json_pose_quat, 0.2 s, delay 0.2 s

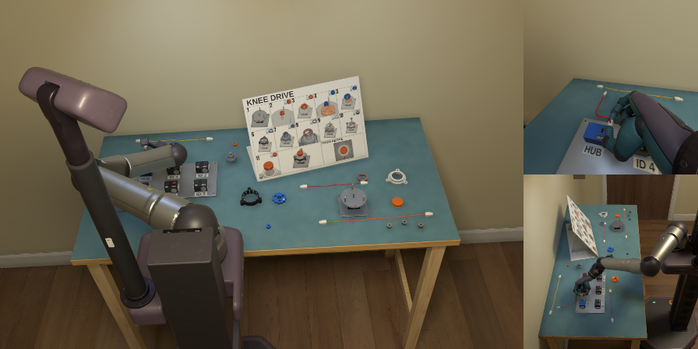R 613 250 56, 7 61 -79, 100 -7 3, 2, tips 18 33 107, 19 55 109, 7 45 62, -10 43 56, -22 42 51. Base. Camera -791 -227 1429, 69 4 -72, -1 -100 -7
{"arm": {"position": [0.613, 0.250, 0.056], "rotation": [0.210, -0.690, -0.647, -0.246], "gripper": 0.002, "thumb": [0.018, 0.033, 0.107], "index": [0.019, 0.055, 0.109], "middle": [0.007, 0.045, 0.062], "ring": [-0.010, 0.043, 0.056], "little": [-0.022, 0.042, 0.051]}, "base": [0.000, 0.000, 0.000]}

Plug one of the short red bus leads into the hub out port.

{"arm": {"position": [0.611, 0.250, 0.054], "rotation": [0.217, -0.674, -0.664, -0.240], "gripper": 0.000, "thumb": [0.017, 0.038, 0.103], "index": [0.021, 0.044, 0.102], "middle": [0.007, 0.045, 0.063], "ring": [-0.010, 0.044, 0.055], "little": [-0.021, 0.042, 0.051]}}
